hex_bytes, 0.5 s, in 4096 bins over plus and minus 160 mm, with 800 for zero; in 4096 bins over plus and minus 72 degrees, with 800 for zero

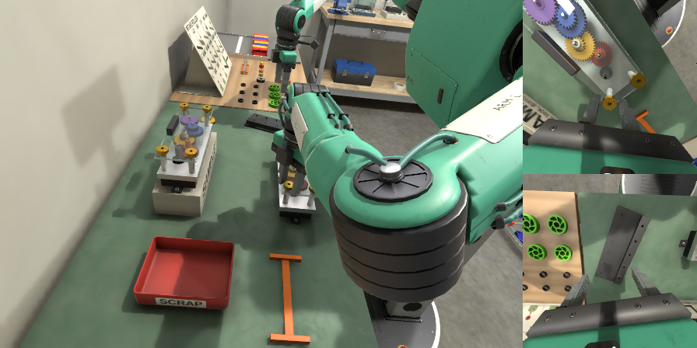R 110 397 1021, 0 100 0, 19 0 -98, 80. L 113 450 542, 0 100 0, 62 0 -79, 36. Base. Camera 552, 6 62 78, 99 -10 0

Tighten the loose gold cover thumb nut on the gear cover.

8008008008008008004698017FE8087FB7F74C5AC4800800800
